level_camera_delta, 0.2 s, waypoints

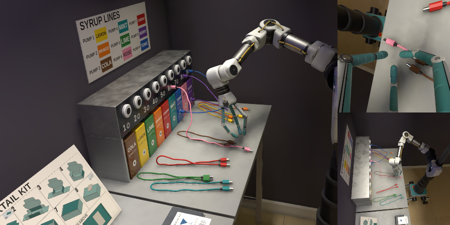R 256 726 1322, 29 93 -24, -71 38 60, 29, tips 0 -21 200, 18 10 200, -18 11 199. Base. Camera 1681, -4 41 91, 99 10 0

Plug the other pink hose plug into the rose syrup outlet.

R510510490500499501501t500500500i500501500m500500500 B500500500
